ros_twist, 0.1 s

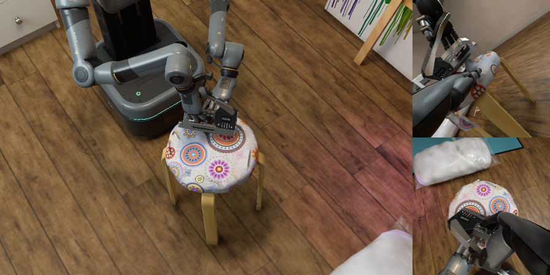R 558 -31 571, -25 66 -71, 51 -53 -68, 65, tips 18 19 123, 29 102 124, 6 100 125, -17 100 121. L 509 45 395, 21 -22 -95, -59 75 -30, 28, tips 58 -103 74, 33 -143 97, 6 -152 102, -22 -143 99. Camera 1456 -558 1980, -47 27 -84, 56 82 -5

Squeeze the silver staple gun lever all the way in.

right_twist: {linear: {x: -0.007, y: 0.008, z: -0.012}, angular: {x: -0.13, y: -0.13, z: 0.00}}
right_gripper: {position: 0.050}
right_thumb: {thumb_x: 0.000, thumb_y: 0.000, thumb_z: 0.000}
right_index: {index_x: 0.000, index_y: 0.000, index_z: 0.000}
right_middle: {middle_x: 0.000, middle_y: 0.000, middle_z: 0.000}
right_ring: {ring_x: 0.000, ring_y: 0.000, ring_z: 0.000}
left_twist: {linear: {x: 0.000, y: 0.000, z: 0.000}, angular: {x: 0.00, y: 0.00, z: 0.00}}
left_gripper: {position: 0.013}
left_thumb: {thumb_x: 0.000, thumb_y: 0.000, thumb_z: 0.000}
left_index: {index_x: 0.000, index_y: 0.000, index_z: 0.000}
left_middle: {middle_x: 0.000, middle_y: 0.000, middle_z: 0.000}
left_ring: {ring_x: 0.000, ring_y: 0.000, ring_z: 0.000}
